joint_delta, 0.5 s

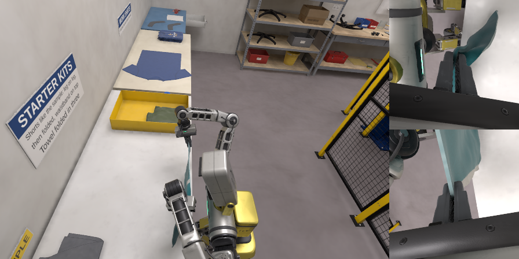R joints 20 139 3 105 159 -114 -71, 208 -329 1107, -29 20 -94, 96 -1 -29, 3. L joints 154 27 -105 102 164 -102 154, 223 77 1107, -29 0 -96, 95 -15 -29, 6. Torso joints 263. Base. Camera 295 496 2010, -9 -72 -68, -99 3 11

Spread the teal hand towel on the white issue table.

R498502502495502495499497 L501498501495502494500501 T497 B500500500
